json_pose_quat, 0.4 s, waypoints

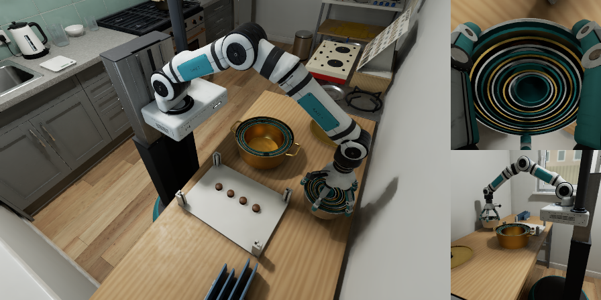R 713 88 117, 0 0 -100, 16 99 0, 158, tips 0 -90 146, 87 -29 144, 56 77 143, -56 77 143, -87 -29 145. Base. Camera 706 -472 835, -43 52 -74, 79 61 -3
{"arm": {"position": [0.713, 0.088, 0.117], "rotation": [0.001, 0.079, 0.997, 0.002], "gripper": 0.158, "thumb": [0.000, -0.090, 0.146], "index": [0.087, -0.029, 0.144], "middle": [0.056, 0.077, 0.143], "ring": [-0.056, 0.077, 0.143], "little": [-0.087, -0.029, 0.145]}, "base": [0.000, 0.000, 0.000]}

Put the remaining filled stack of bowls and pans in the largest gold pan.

{"arm": {"position": [0.714, 0.089, 0.145], "rotation": [0.001, 0.079, 0.997, 0.003], "gripper": 0.155, "thumb": [0.000, -0.052, 0.151], "index": [0.035, -0.014, 0.149], "middle": [0.024, 0.031, 0.149], "ring": [-0.024, 0.033, 0.149], "little": [-0.037, -0.014, 0.150]}}
